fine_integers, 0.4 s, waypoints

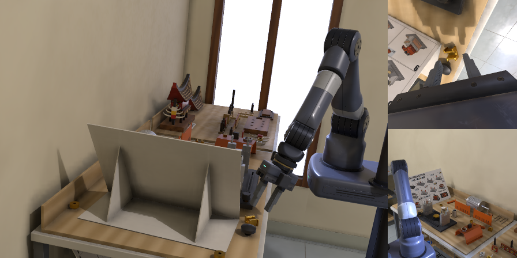R 327 471 73, 34 23 -91, -76 -51 -41, 46. Base. Camera 321 1685 634, 17 -94 -28, -97 -21 9
32747,47076,7265,-24337,13023,-2754,4587,0,0,0

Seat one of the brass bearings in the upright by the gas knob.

33560,47652,4995,-24342,12995,-2755,4587,-2,19,1
